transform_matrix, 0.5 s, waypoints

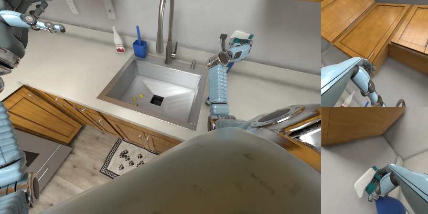R 473 -671 1142, 88 -43 -21, -43 -90 5, 24, tips 14 63 129, 25 105 127, 7 103 128, -11 102 122, -28 99 106. L 555 77 1368, 8 -99 -11, -91 -3 -42, 108, tips 16 -23 126, 25 -155 127, 7 -155 127, -11 -156 122, -28 -156 103. Camera 82 -30 1482, 48 -22 -85, -42 -91 0
right matrix: 0.213 -0.426 0.879 0.473 -0.044 -0.903 -0.427 -0.671 0.976 0.052 -0.211 1.142; gripper: 0.024; thumb: 0.014 0.063 0.129; index: 0.025 0.105 0.127; middle: 0.007 0.103 0.128; ring: -0.011 0.102 0.122; little: -0.028 0.099 0.106
left matrix: -0.411 -0.908 0.079 0.555 -0.131 -0.027 -0.991 0.077 0.902 -0.417 -0.108 1.368; gripper: 0.108; thumb: 0.016 -0.023 0.126; index: 0.025 -0.155 0.127; middle: 0.007 -0.155 0.127; ring: -0.011 -0.156 0.122; little: -0.028 -0.156 0.103

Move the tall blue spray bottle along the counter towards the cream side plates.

right matrix: 0.209 -0.426 0.880 0.463 -0.040 -0.903 -0.428 -0.655 0.977 0.054 -0.206 1.166; gripper: 0.010; thumb: 0.018 0.088 0.122; index: 0.023 0.090 0.123; middle: 0.006 0.092 0.124; ring: -0.011 0.099 0.122; little: -0.028 0.098 0.106
left matrix: -0.411 -0.908 0.079 0.555 -0.130 -0.027 -0.991 0.079 0.902 -0.418 -0.107 1.368
